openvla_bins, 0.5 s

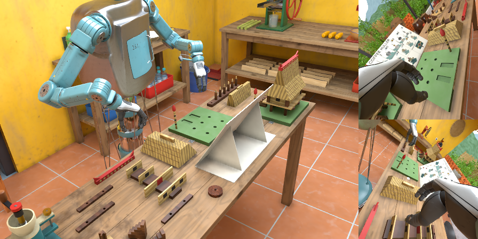R -189 30 1308, 5 86 50, 89 -27 37, 52, tips 15 13 124, 24 80 126, 6 80 125. L 112 -170 1738, 6 88 48, -27 -45 85, 30, tips 15 -25 124, 24 -69 125, 6 -69 126. Base. Camera 1641, -5 -87 -50

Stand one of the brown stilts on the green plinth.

128 128 128 128 128 128 138 128 128 128 128 128 128 128 128 128 180 116 200 130 114 122 78 128 128 128 128 128 128 128 128 128 128 128 128
